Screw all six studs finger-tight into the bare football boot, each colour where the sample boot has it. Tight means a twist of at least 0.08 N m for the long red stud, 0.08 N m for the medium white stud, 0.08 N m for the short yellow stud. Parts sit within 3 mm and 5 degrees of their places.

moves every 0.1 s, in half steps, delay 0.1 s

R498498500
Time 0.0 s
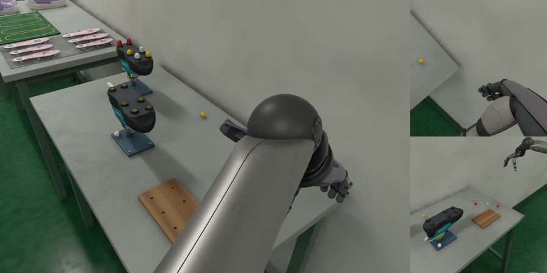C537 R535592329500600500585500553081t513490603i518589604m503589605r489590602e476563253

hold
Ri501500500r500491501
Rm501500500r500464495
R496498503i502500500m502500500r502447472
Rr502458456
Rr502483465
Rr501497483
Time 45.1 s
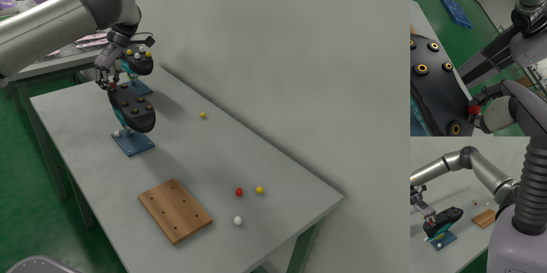C537 R431612455499600500434499425008t508529603i520547604m504551605r492536547e446543406

R492498501502528500500t514532482i496485493
R492498501500532498500t514533482i497483492
R496498501500532498500t514532483
R496498501500532500500t514532484i501483493m499483491
R496498501502534500500t515530485i500484493m498484491
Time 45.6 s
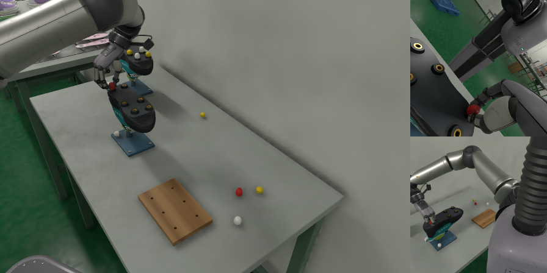C537 R431612455499600500419499442008t508528604i518549605m504548605r492536547e448543402

R498498500502534500500t515528486i499485494m500487493
R498498498500534498500t515526488i498487494m500489494
R500500498500534498500t514524489i497487495
R500500498500534498500t515522491i497488496m499489495
R500498498500534500500m501495497
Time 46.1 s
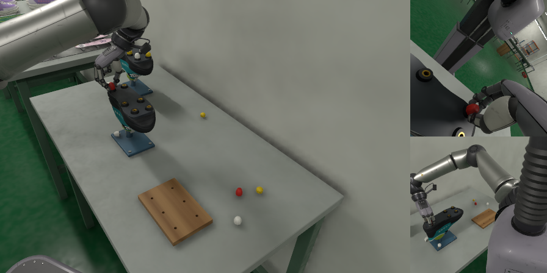C537 R431612456500600500407500465006t508529603i521549606m504546604r492536547e450543397

R498498498500534500500t515520492i497488495m501495498
R499498496500534500500t514518493i497486494e516510466
R499498492500534500500t513516494i497488495m500499500
R499498492500534500500t512515495m500501501
R499498492500534498500t506513496i497491497m500499500
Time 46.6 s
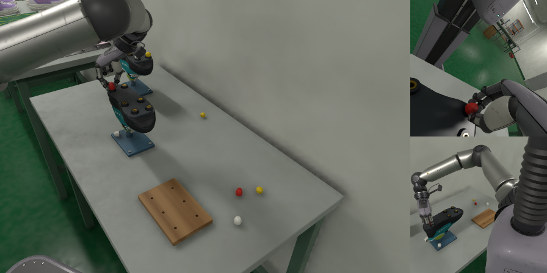C537 R431612456499600500400499493005t508530603i521550606m505544603r492536547e453544391

R497498492500534498500t506513496
R497498492500534500500t507511496
R499498494500534500500t508512497i498490497m500497499
R499498494500534500500t508511497
R499498494500532498500
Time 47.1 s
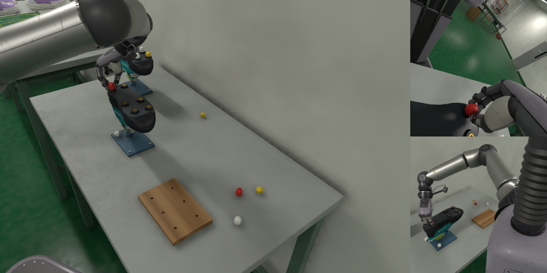C537 R431612456499600500402499519002t504532603i522548606m505544603r492536547e454544384

R499500494500534500500t509509497i497492497m500498499
R499500494500532500500t509507499i497494498m500499500e506504469
R499500494500534500500t509506499
R499500494500534498500
R497500494500534498500t509506499i498494498
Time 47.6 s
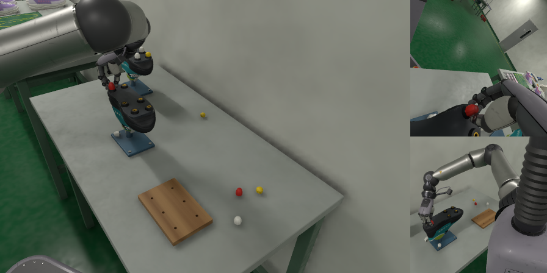C537 R431612456500600501410499544003t503531603i521548606m505545604r492536547e455544378

R499500494500532498500t509505500m500499500
R499500494500532500500t510504500i499495498r500500501
R497500494500532500500
R497500492500534500500t509501501m500499500
R497498492498534498500i499496499r500499502
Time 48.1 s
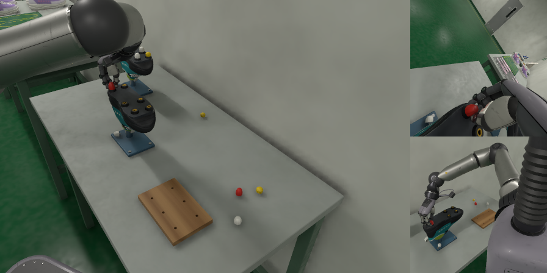C537 R432612456499600501425499566002t504533603i521548606m505546605r492536548e455543373

R497498492498526498500t509500501
Rt509499501m501500500r500499502
R495500493500506500500t509498501r500500502
Ri499497499r500500502
Rt509498501m499500500r500500502
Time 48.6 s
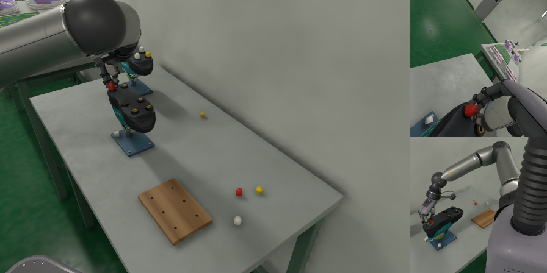C537 R432612456499600501432499573002t504532603i521548606m506546605r492535552e455542371

hold
R495498493500496498500t509497501i499498499m500501500r500500501
R495496493500492498500t509493502i500503500m500506501r500499502
R499486490498488498500t509492502i500506500m500508501r500499503
R506474485498486498500t508490501i501510499m500511500
R523460475500478498500t505492500i499508499
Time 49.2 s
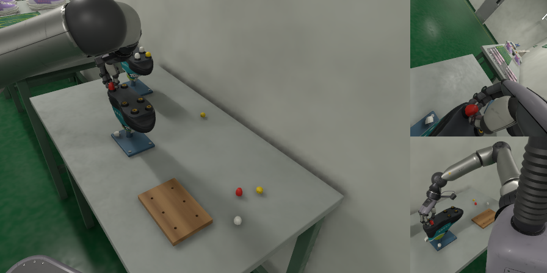C537 R432610455500600500428500569018t512524604i521554606m505555605r492534555e455542370

R545454460500466500500t501495500
R567454442500452500500
R583462426500440500500
R592476421500428498500t500501500
R596492418500420498500t500501500
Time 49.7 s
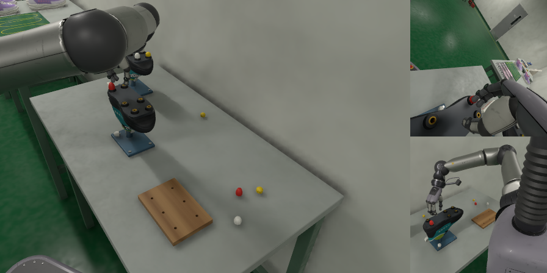C537 R445602444500600501410500543028t513519604i520559605m505559605r492534555e456547363

R598506420498412498500
R598520422498408498500
R599530426498404498500
R597540430498402498500
R596546432498402498500
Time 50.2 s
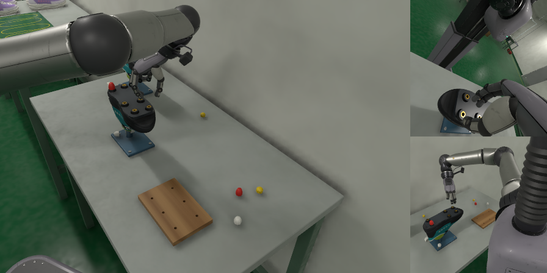C537 R469606425500600502405501469027t513520604i520559605m505559605r492534555e457548370

R594552435498400498500
R594558437498400498500
R595562439498400498500
R595566441500402498500
R595566443500404498500
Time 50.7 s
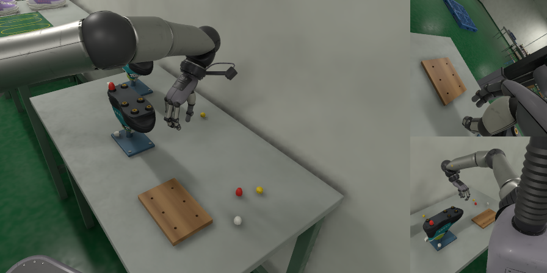C537 R490620410499600501452501412027t513520604i520559605m505559605r492534555e457551377

R595566441499408496500
R595566439499412496500
R591566441499422496500
R586566446500432498500
R575560456500446498500
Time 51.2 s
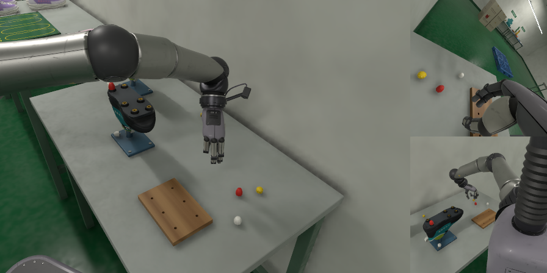C537 R510635397499600501512501401027t513520604i520559605m505559605r492534555e458557374

R560550466500458498500
R543538476500472498500
R526528486500482498500
R515518494500490498500
hold
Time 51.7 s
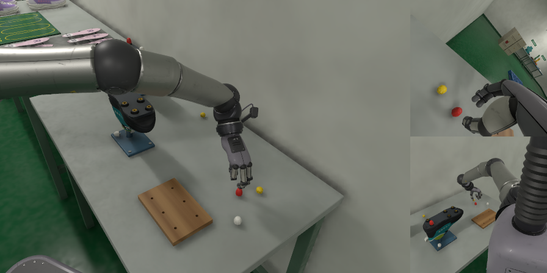C537 R520643391499600501533501406027t513520604i520559605m505559605r492534555e459561376

hold
hold
hold
R496518501
R496536501i500501500
R496546501t500505499i500499500m500498499r500500499
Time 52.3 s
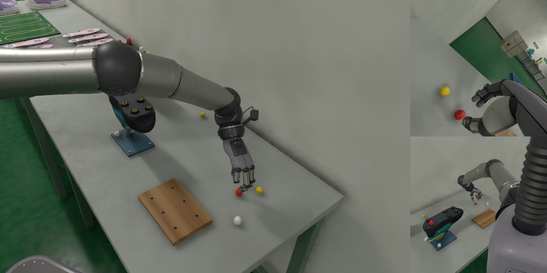C537 R520646391499600501534501406027t513520604i520559605m505559605r492534555e459563377

R498544502t500503500i500498500m500497500r499500500
R496532503t500503500i500496500m500496500r500500501
R496522501t500502501i500496501m500496501r500500501
Rt500503500i500496500m500496500
Rt500503500i500495500m500495500
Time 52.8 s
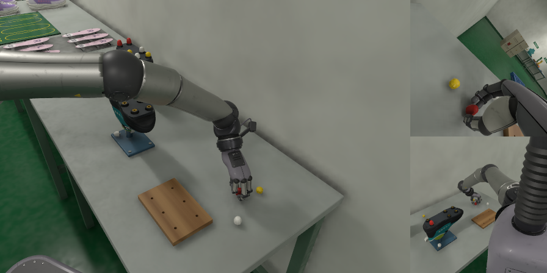C537 R520654392499600501534501406018t513524604i520555606m505554605r492534556e458568381

Rt500504500i500494500m500495500
R498498500t500504500i500495500m500495500
Rt500499500i500500499m500495500
R496496503t500504499i500498499m500499499r500500499
R487486508500494500500t501509497i499496498m500498498r500500498
